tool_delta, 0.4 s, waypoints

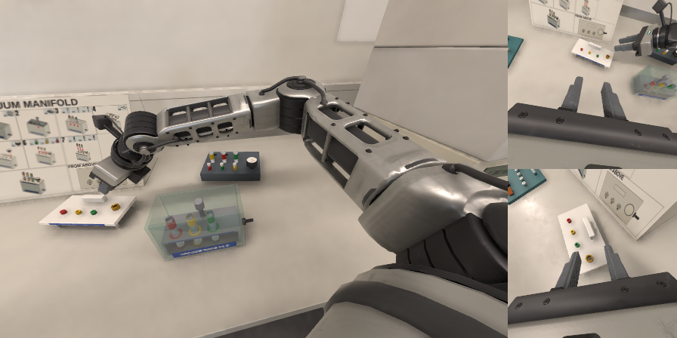R -346 273 318, -71 69 14, 20 1 98, 40. L -400 133 37, -14 62 77, 98 0 18, 32. Base. Head -35 36. Camera 393, 0 59 81, 100 0 0

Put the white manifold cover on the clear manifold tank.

R516501583515507485500 L500500500 B500500500
